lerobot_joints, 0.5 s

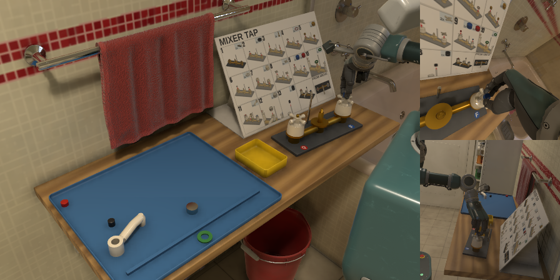R joints 96 107 -99 101 -126 69 -114, 353 -644 112, 0 0 -100, 42 -91 0, 10, tips 15 33 125, 24 57 126, 6 58 126, -10 42 59, -22 40 53. Torso joints 629. Base. Camera 49 486 698, 48 -67 -57, -81 -58 1
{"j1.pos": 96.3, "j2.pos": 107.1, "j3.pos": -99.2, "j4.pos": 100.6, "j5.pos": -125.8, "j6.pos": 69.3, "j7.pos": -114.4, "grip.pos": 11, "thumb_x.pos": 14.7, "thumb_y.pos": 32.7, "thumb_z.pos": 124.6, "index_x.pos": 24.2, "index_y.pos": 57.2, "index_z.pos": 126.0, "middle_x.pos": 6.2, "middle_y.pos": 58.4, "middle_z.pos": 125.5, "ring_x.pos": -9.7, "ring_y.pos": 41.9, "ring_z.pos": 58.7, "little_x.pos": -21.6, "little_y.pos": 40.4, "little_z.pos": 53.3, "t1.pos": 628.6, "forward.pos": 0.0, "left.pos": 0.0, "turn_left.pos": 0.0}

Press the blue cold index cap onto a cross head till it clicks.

{"j1.pos": 96.3, "j2.pos": 107.3, "j3.pos": -98.6, "j4.pos": 100.8, "j5.pos": -125.6, "j6.pos": 69.9, "j7.pos": -114.8, "grip.pos": 0, "thumb_x.pos": 16.3, "thumb_y.pos": 41.2, "thumb_z.pos": 122.4, "index_x.pos": 22.6, "index_y.pos": 50.4, "index_z.pos": 123.6, "middle_x.pos": 6.1, "middle_y.pos": 56.0, "middle_z.pos": 124.5, "ring_x.pos": -9.7, "ring_y.pos": 41.9, "ring_z.pos": 58.8, "little_x.pos": -21.4, "little_y.pos": 40.4, "little_z.pos": 53.4, "t1.pos": 628.8, "forward.pos": 0.0, "left.pos": 0.0, "turn_left.pos": 0.0}
